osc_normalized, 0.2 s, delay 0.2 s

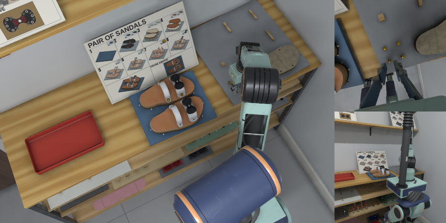R 397 -227 53, 0 0 -100, -3 -100 0, 26. Base. Camera -124 277 1428, 38 -13 -92, -44 -90 -5

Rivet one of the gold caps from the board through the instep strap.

[0.003, 0.000, -0.002, 0.000, 0.000, 0.000, 0.62, 0.000, 0.000, 0.000]
